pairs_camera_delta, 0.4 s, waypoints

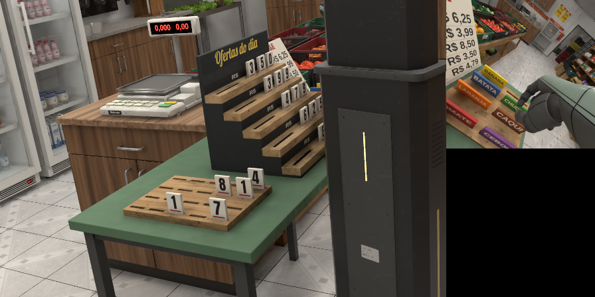R 433 -281 2031, 14 93 33, 52 -36 78, 0, tips 23 60 144, 27 92 150, 7 40 110, -13 46 71. Base. Camera 1391, -13 -94 -32

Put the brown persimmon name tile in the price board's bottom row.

position x=+28 y=-3 z=-3 rotation rx=+0.3 ry=+1.9 rz=+0.6 thumb thumb_x=-5 thumb_y=-6 thumb_z=+2 index index_x=+0 index_y=+0 index_z=+0 middle middle_x=+0 middle_y=+1 middle_z=+0 ring ring_x=+0 ring_y=+0 ring_z=+1 | base forward=+1 left=+0 turn_left=+0.3
